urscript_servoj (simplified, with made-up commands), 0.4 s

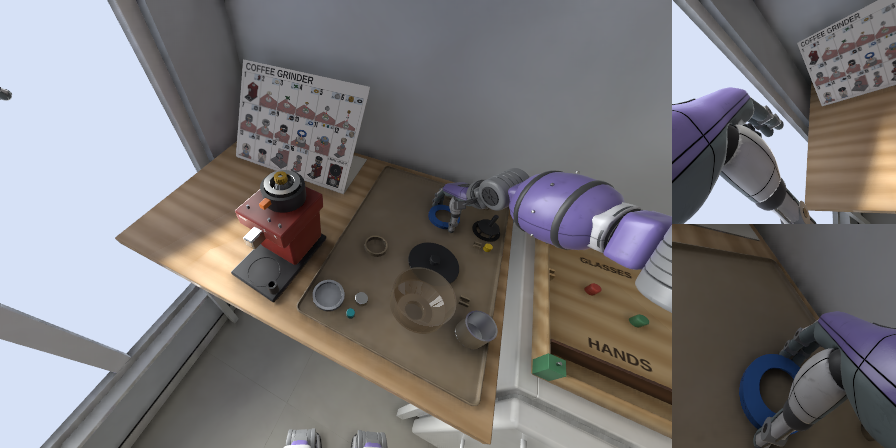R joints 66 43 -85 61 66 -29 18, 569 -293 19, 0 0 -100, 99 17 0, 78, tips 15 0 126, 24 93 126, 6 93 125, -10 40 63. L joints 81 102 -50 112 93 -70 14, 355 449 418, 9 0 -100, -100 0 -9, 96, tips 15 12 123, 21 -106 124, 4 -106 125, -13 -107 122. Torso joints 541. Base. Head 1 51. Camera 76 2 580, 63 1 -78, 2 -100 0
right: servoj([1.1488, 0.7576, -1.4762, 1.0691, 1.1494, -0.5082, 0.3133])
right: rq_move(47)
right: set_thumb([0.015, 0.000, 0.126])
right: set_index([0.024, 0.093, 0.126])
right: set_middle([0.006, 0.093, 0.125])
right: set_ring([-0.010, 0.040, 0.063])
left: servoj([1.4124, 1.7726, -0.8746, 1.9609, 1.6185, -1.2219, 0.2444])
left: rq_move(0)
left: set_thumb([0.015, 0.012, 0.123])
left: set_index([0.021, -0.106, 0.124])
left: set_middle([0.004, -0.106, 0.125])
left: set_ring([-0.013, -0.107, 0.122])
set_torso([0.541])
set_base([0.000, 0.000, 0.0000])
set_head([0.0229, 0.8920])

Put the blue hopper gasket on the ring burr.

right: servoj([1.1673, 0.7869, -1.4692, 1.1246, 1.1304, -0.5442, 0.3415])
right: rq_move(86)
right: set_thumb([0.016, 0.017, 0.127])
right: set_index([0.023, 0.082, 0.127])
right: set_middle([0.006, 0.084, 0.125])
right: set_ring([-0.010, 0.040, 0.058])
left: servoj([1.4131, 1.7741, -0.8743, 1.9619, 1.6196, -1.2216, 0.2442])
